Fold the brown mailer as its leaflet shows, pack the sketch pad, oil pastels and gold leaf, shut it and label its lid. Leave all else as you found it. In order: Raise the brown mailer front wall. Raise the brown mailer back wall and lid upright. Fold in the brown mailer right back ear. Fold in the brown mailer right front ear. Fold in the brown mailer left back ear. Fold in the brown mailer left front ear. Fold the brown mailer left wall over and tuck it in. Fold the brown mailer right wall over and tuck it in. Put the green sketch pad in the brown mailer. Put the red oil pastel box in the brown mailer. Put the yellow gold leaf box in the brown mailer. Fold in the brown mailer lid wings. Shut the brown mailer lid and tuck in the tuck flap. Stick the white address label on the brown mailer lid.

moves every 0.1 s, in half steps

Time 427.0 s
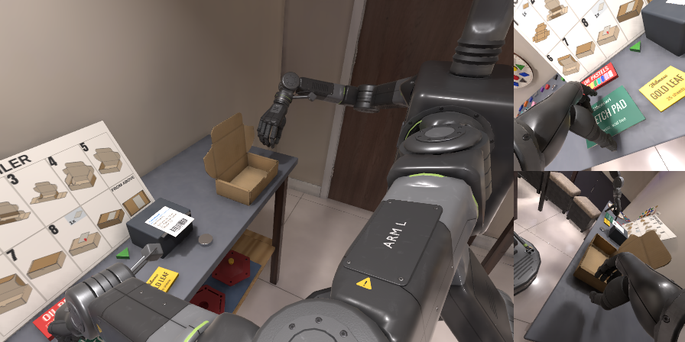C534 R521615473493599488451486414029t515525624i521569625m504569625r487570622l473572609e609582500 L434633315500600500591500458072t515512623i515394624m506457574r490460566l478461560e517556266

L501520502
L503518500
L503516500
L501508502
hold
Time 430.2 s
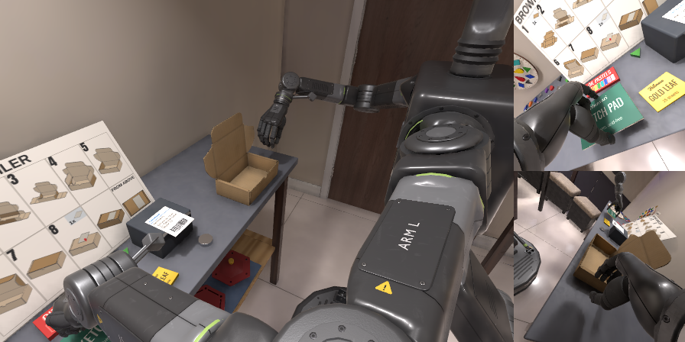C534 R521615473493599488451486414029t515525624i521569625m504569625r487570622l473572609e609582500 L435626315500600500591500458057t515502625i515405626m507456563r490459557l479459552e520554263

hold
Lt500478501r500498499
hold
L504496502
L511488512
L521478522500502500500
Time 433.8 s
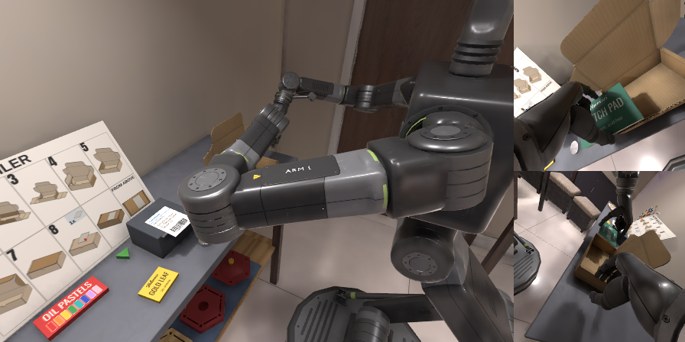C534 R521615474493599488451486414029t515525624i521569625m504569625r487570622l473572609e609582500 L492614420501600499588499452057t515502625i515405626m506455562r490457556l478458551e489568330

L530506579
L530506579
L525512578e517508581
L519520578
L513522565
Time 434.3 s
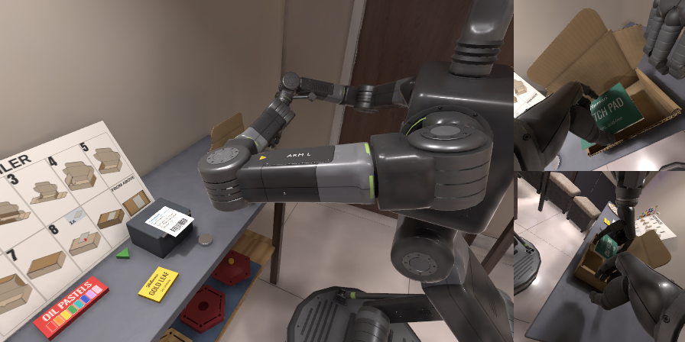C534 R521615474493599488451486414029t515525624i521569625m504569625r487570622l473572609e609582500 L498618439501600499588499452057t515502625i515405626m506455562r490457556l478458551e493570350

L508516546
L505506524
hold
hold
hold
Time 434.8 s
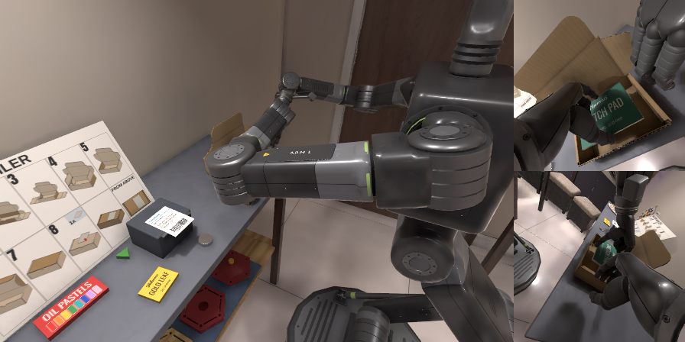C534 R521615474493599488451486414029t515525624i521569625m504569625r487570622l473572609e609582500 L499620444500600500588499452057t515502625i515405626m506455562r490457556l478458551e495571356

hold
L500498497
L499498496
hold
L501498494
hold
Lt499478501
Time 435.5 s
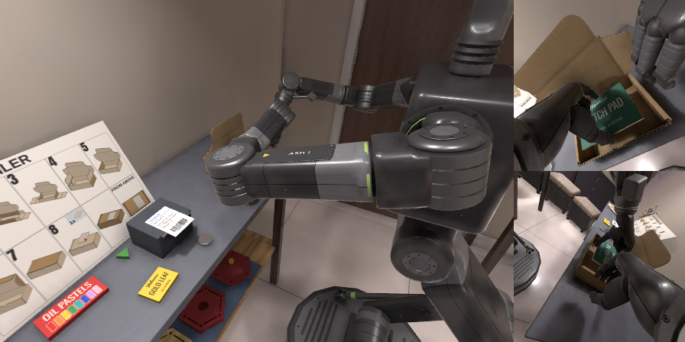C534 R521615474493599488451486414029t515525624i521569625m504569625r487570622l473572609e609582500 L499620444500600500588499452057t515502625i515405626m506455562r490457556l478458551e495571356

hold
L499500498
L499506498
L500512497
L502520496
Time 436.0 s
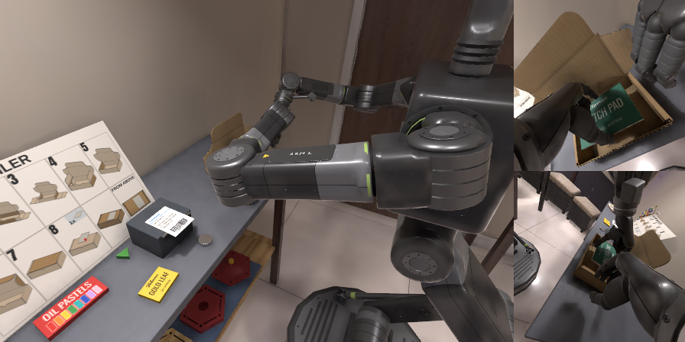C534 R521615474493599488451486414029t515525624i521569625m504569625r487570622l473572609e609582500 L498621444501600500588499452057t514502625i515405626m506455562r490457556l478458551e495572356

L501524494
L499528496e503508498
L500526497t502478501
L502526499
L502528499
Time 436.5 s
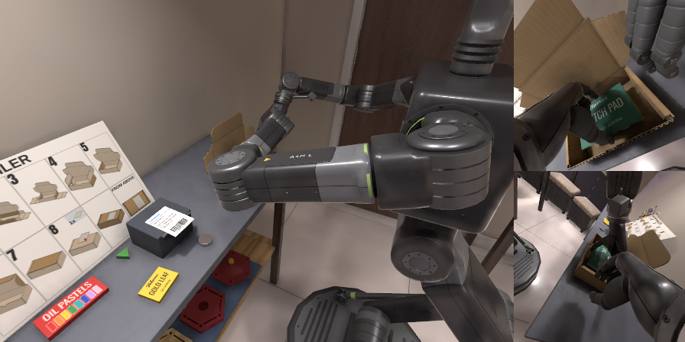C534 R521615474493599488451486414029t515525624i521569625m504569625r487570622l473572609e609582500 L499628443500600500588499452057t515502625i515405626m506455562r490457556l478458551e496575355

L500528497
L499526496
L500526497
L500522497
L502518499
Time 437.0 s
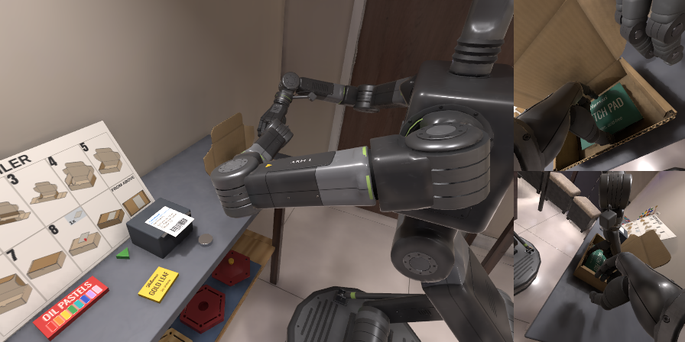C534 R521615474493599488451486414029t515525624i521569625m504569625r487570622l473572609e609582500 L498635443501600500588499452057t515502625i515405626m506455562r490457556l478458551e497578355

L500508500
hold
L500500497
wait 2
Lt500489501i501511501
Lt499500500i499500500
Lt500501500i500499500
L500500497t500501500i500499500
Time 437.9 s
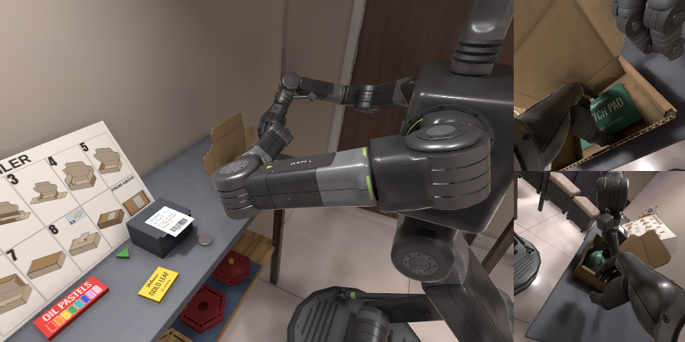C534 R521615474493599488451486414029t515525624i521569625m504569625r487570622l473572609e609582500 L498636443500600500588500452061t515505625i514402625m506455562r490457556l478458551e498579355

Lt500501500i500498500
Lt500501500
hold
Lt500502500
L500498497
L500494497
L500490497
L502486499
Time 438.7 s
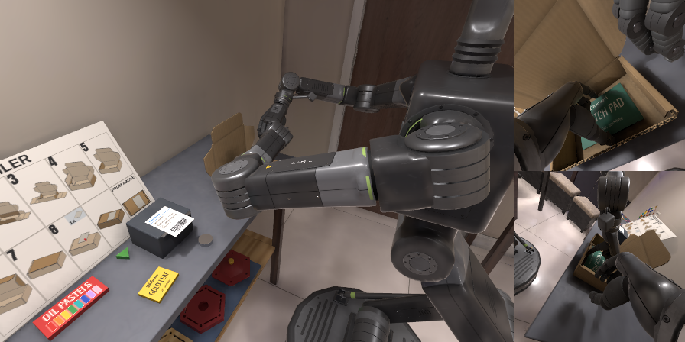C534 R521615474493599488451486414029t515525624i521569625m504569625r487570622l473572609e609582500 L498635443501600500588499452062t515506625i514402625m506455562r490457556l478458551e498579355

L502484499
L502484499
L500488497
L500492497
Lt501500500
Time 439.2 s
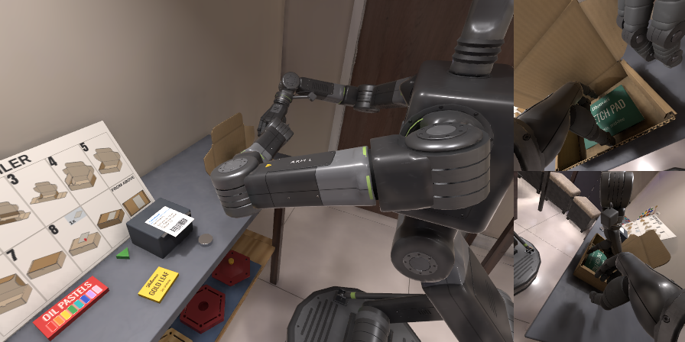C534 R521615474493599488451486414029t515525624i521569625m504569625r487570622l473572609e609582500 L498633443500600500588499452062t515506625i514402625m506455562r490457556l478458551e497578355

Lt500499500
Lt500499500
L500494497t500499500i501502500m500501512r500503510l501503508
L500478497t500494500i501505500
L500456493t500490500e489474498
L497432482i500504500l500500502
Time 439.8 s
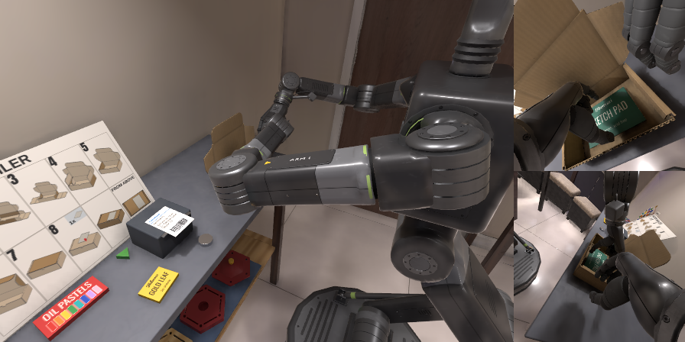C534 R521615474493599488451486414029t515525624i521569625m504569625r487570622l473572609e609582500 L498628443500600500588500452050t515497625i515407625m506457574r490460566l479461559e496576355

L494420465t500498499i500505500
L489426441t500501500i500503500
L486442419t500492500i500510500m500500498r500500499l500500499
L477466403t500497500i500502500m499500500r500500501l500499500e476478409
L470482398t500491500i500508500m500500498r500500499l500500499
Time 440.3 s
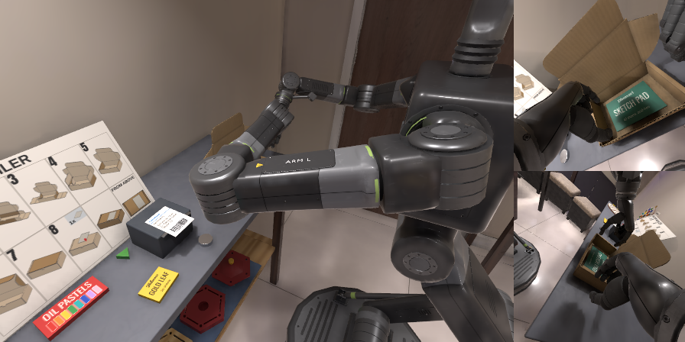C534 R521615474493599488451486414029t515525624i521569625m504569625r487570622l473572609e609582500 L495615427500600500588500452041t515492625i515415626m506456573r490460566l479461559e491569342

L466490396t500504500i500496500m500500501r500500501l500500501
L468492395
L468492395e501484388
L468492395
L465490397
